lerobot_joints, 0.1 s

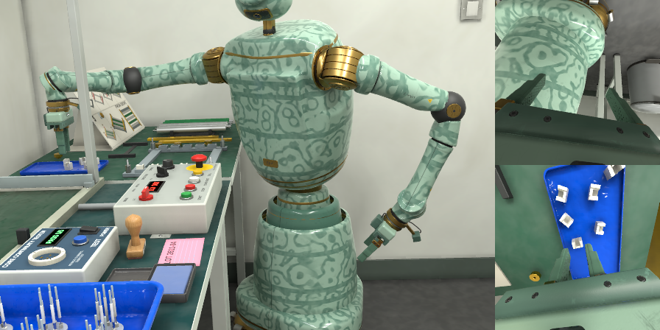R joints 89 61 -65 73 119 -119 -84, 584 -482 819, 0 0 -100, 73 69 0, 28. L joints -48 43 -19 96 141 -21 30, 28 258 485, 23 -59 -77, 93 37 -1, 110. Torso joints 167. Base. Camera 1360 1050 1165, -70 -67 -25, -68 73 -4
{"right_j1.pos": 89.2, "right_j2.pos": 60.7, "right_j3.pos": -64.5, "right_j4.pos": 72.8, "right_j5.pos": 119.0, "right_j6.pos": -119.1, "right_j7.pos": -83.6, "right_grip.pos": 26, "left_j1.pos": -48.4, "left_j2.pos": 43.4, "left_j3.pos": -18.8, "left_j4.pos": 96.0, "left_j5.pos": 141.1, "left_j6.pos": -21.3, "left_j7.pos": 30.4, "left_grip.pos": 100, "t1.pos": 167.5, "forward.pos": 0.0, "left.pos": 0.0, "turn_left.pos": 0.0}

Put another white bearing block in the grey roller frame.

{"right_j1.pos": 88.8, "right_j2.pos": 60.8, "right_j3.pos": -64.5, "right_j4.pos": 73.1, "right_j5.pos": 118.6, "right_j6.pos": -118.6, "right_j7.pos": -83.7, "right_grip.pos": 26, "left_j1.pos": -48.4, "left_j2.pos": 43.4, "left_j3.pos": -18.8, "left_j4.pos": 96.0, "left_j5.pos": 141.0, "left_j6.pos": -21.3, "left_j7.pos": 30.3, "left_grip.pos": 100, "t1.pos": 167.5, "forward.pos": -0.1, "left.pos": 0.1, "turn_left.pos": 0.0}
